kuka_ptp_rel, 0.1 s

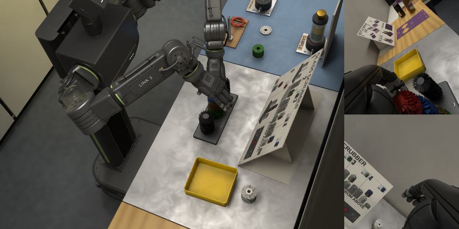R joints 134 33 -104 87 97 -81 52, 554 -131 435, 0 0 -100, 100 0 0, 81, tips 13 -10 103, 18 89 104, 3 90 105, -11 90 102, -24 88 86. L joints 121 39 -117 112 114 -40 -7, 464 41 222, 0 1 -100, -34 94 1, 34, tips 13 -15 105, 21 -61 105, 5 -62 106, -9 -36 47, -18 -35 43. Torso joints 741. Base. Camera 889 -799 1555, -32 43 -84, 90 42 -13

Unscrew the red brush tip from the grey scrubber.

L: PTP_REL {A1 2.42, A2 -1.46, A3 -2.03, A4 1.78, A5 -7.11, A6 0.13, A7 13.71}
L: GRIP(19.0)
